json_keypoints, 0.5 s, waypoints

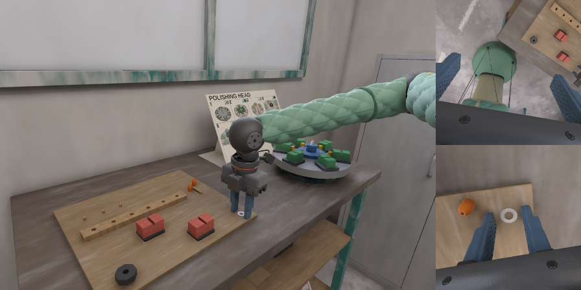R 460 -461 22, 0 0 -100, -97 25 0, 32. L 637 -23 532, 0 0 -100, 0 -100 0, 110. Camera 272 71 401, 42 -84 -33, -89 -46 4
{"right": {"points": [459.9, -461.2, 141.9, 484.9, -467.9, 21.9, 434.8, -454.7, 21.9]}, "left": {"points": [636.9, -23.4, 651.9, 636.8, -88.3, 531.8, 636.8, 41.7, 531.9]}}

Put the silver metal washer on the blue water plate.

{"right": {"points": [460.7, -461.9, 141.4, 481.8, -467.5, 21.3, 439.1, -456.2, 21.4]}, "left": {"points": [638.1, -24.2, 651.3, 638.0, -89.0, 531.2, 637.9, 40.9, 531.4]}}
